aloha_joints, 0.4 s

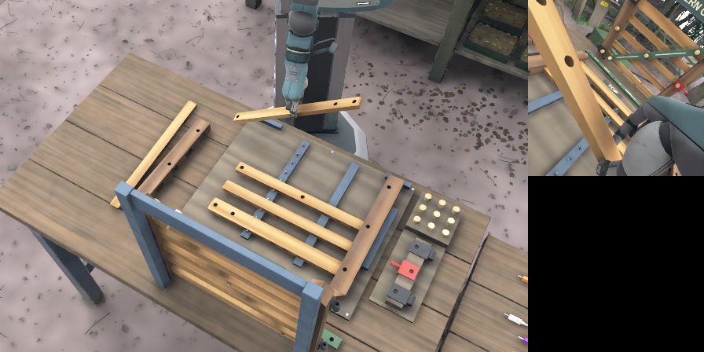R joints 16 23 143 -22 7, 452 -89 195, 1 7 -100, 93 -36 -2, 13, tips 15 28 124, 15 67 125, 6 45 63. Torso joints 797. Base. Camera 1412 -180 1397, -53 0 -85, 1 100 0
[0.272, 0.398, 2.495, -0.382, 0.124, 0.13, 0.015, 0.028, 0.124, 0.015, 0.067, 0.125, 0.006, 0.045, 0.063, 0.797, 0.000, 0.000, 0.000]

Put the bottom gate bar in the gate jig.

[0.262, 0.394, 2.498, -0.430, 0.353, 0.00, 0.017, 0.050, 0.117, 0.018, 0.046, 0.118, 0.006, 0.045, 0.062, 0.797, 0.000, 0.000, 0.000]
